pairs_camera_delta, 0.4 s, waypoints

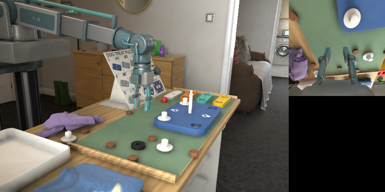R -8 36 945, -1 96 27, 81 17 -57, 38. Camera 389, 1 -96 -27

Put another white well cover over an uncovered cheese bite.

position x=-165 y=+36 z=-61 rotation rx=-0.1 ry=+0.0 rz=+0.1
